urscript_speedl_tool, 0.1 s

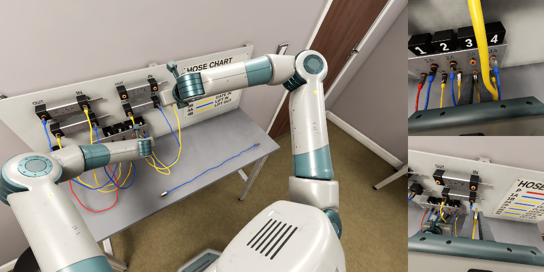R -108 494 609, -35 71 61, 86 0 50, 14. L -294 779 597, -36 71 60, 86 0 51, 14. Base. Camera 868, 5 75 65, 100 -6 0

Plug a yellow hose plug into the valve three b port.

speedl(in_tool([0.000, 0.000, 0.000, 0.00, 0.00, 0.00]), a=5) # right
rq_move(254) # right
speedl(in_tool([0.045, -0.004, 0.032, 0.00, 0.00, 0.00]), a=5) # left
rq_move(255) # left
set_base([0.000, 0.000, 0.00])
